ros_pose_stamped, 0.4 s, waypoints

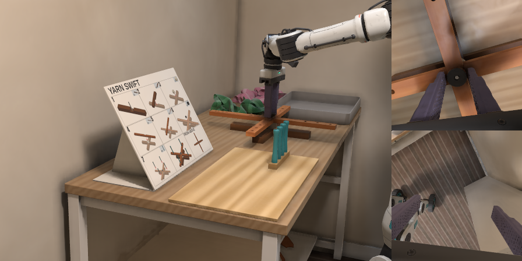R 386 -421 386, 0 0 -100, 0 -100 0, 128. L 573 242 79, 0 -1 -100, -47 88 -1, 41. Base. Camera -950 1469 512, 83 -49 -25, -51 -86 2
right_pose: {position: {x: 0.3858, y: -0.4215, z: 0.3855}, orientation: {x: -1.000, y: 0.000, z: 0.000, w: 0.000}}
right_gripper: {position: 0.1280}
left_pose: {position: {x: 0.5728, y: 0.2417, z: 0.0793}, orientation: {x: -0.241, y: 0.971, z: -0.004, w: 0.001}}
left_gripper: {position: 0.0405}
base: {forward: 0.0000, left: 0.0000, turn_left: 0.000}

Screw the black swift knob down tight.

left_pose: {position: {x: 0.5726, y: 0.2421, z: 0.0790}, orientation: {x: -0.614, y: 0.789, z: -0.002, w: 0.000}}
